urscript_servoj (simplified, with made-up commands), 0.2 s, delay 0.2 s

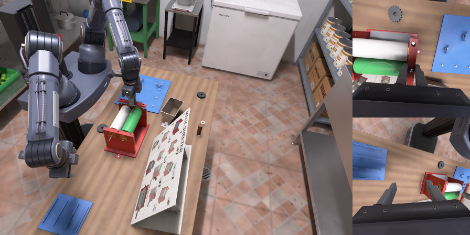R joints 10 35 -56 76 23 90 -83, 354 -492 205, -15 40 -91, -31 85 42, 72. L joints -47 49 -8 88 -11 57 51, 409 -95 164, 0 0 -100, -4 100 0, 17. Torso joints 545. Base. Camera 766 -819 933, -13 67 -73, 96 27 8
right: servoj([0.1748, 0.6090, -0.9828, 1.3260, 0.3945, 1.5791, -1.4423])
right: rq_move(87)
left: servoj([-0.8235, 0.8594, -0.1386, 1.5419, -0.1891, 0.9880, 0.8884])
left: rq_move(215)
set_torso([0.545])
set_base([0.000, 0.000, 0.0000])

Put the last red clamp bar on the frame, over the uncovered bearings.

left: servoj([-0.8209, 0.8732, -0.1394, 1.5502, -0.1902, 0.9654, 0.8904])
left: rq_move(255)
